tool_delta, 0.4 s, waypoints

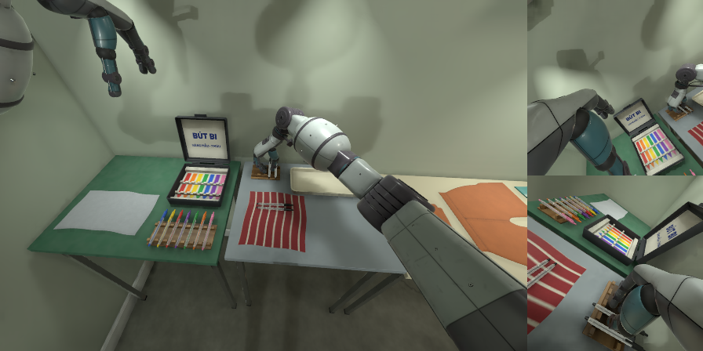R 21 608 648, 17 98 -1, -98 17 8, 14, tips 21 41 153, 29 75 155, 6 75 155. L -303 161 483, 0 100 0, -7 0 -100, 119, tips 21 14 152, 30 -130 154, 6 -130 154. Base. Camera 643, 0 71 70, 100 0 0

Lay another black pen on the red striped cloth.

R500500502500500500498t500502500i500497500m500498500 L500500500 B500500500
